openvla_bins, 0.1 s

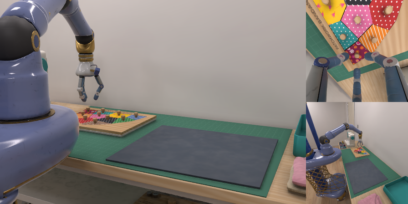R -269 -21 1405, 1 98 21, -99 4 -12, 42, tips 0 -29 147, 25 14 147, -25 14 147. Base. Camera 346, -1 -98 -20

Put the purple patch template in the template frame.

130 121 119 129 137 132 130 128 124 128 132 130 128 124 130 128 128 128 128
